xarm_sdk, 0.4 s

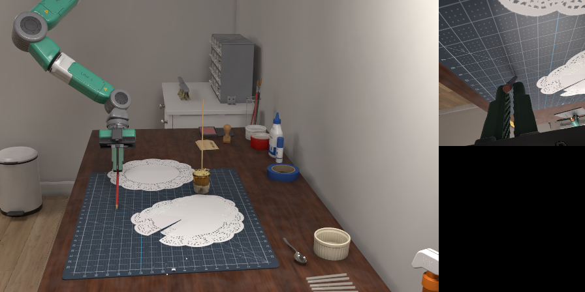R 394 47 88, 64 -1 -77, 1 100 0, 6. Camera 1898 132 663, -94 14 -32, 15 99 2
arm.set_servo_cartesian([394.1, 46.5, 87.7, 180.0, 39.9, 179.3])
arm.set_gripper_position(48)

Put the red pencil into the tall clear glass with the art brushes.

arm.set_servo_cartesian([340.9, 80.4, 112.6, 179.8, 35.2, 173.1])
arm.set_gripper_position(0)
